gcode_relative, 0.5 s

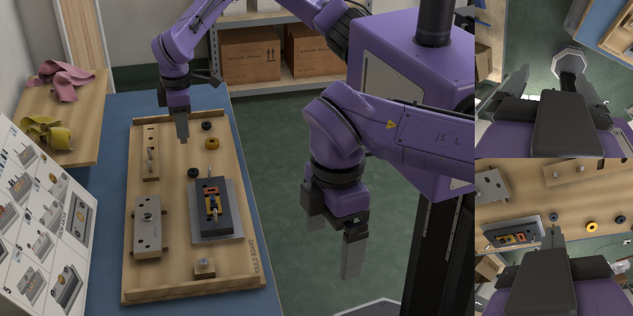R 470 -303 142, 0 -1 -100, -22 -97 1, 5. L 401 286 269, 0 0 -100, 0 -100 0, 94. Base. Camera 707 806 837, -26 -78 -57, -94 35 -5

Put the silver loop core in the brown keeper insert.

T1 G91 G1 X-15.0 Y96.0 Z-29.4 A0.2 B0.0 C0.4 S0.0
